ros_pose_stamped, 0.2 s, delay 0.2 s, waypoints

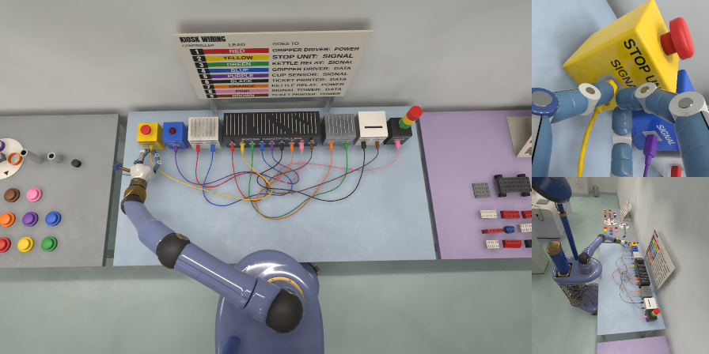R 624 497 70, 93 -3 -37, 15 -89 44, 8, tips 0 -15 144, 4 2 140, -13 10 145. Base. Camera 189 39 1264, 26 0 -97, -3 -100 0
pose: {position: {x: 0.6237, y: 0.4974, z: 0.0700}, orientation: {x: 0.805, y: 0.189, z: 0.543, w: 0.146}}
gripper: {position: 0.0081}
thumb: {thumb_x: 0.0000, thumb_y: -0.0149, thumb_z: 0.1439}
index: {index_x: 0.0045, index_y: 0.0022, index_z: 0.1401}
middle: {middle_x: -0.0133, middle_y: 0.0095, middle_z: 0.1449}
base: {forward: 0.0000, left: 0.0000, turn_left: 0.000}

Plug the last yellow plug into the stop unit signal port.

pose: {position: {x: 0.5765, y: 0.4810, z: 0.1397}, orientation: {x: 0.808, y: 0.189, z: 0.539, w: 0.147}}
gripper: {position: 0.0472}
thumb: {thumb_x: 0.0000, thumb_y: -0.0351, thumb_z: 0.1464}
index: {index_x: 0.0296, index_y: 0.0168, index_z: 0.1461}
middle: {middle_x: -0.0298, middle_y: 0.0174, middle_z: 0.1463}
base: {forward: 0.0002, left: 0.0001, turn_left: -0.001}
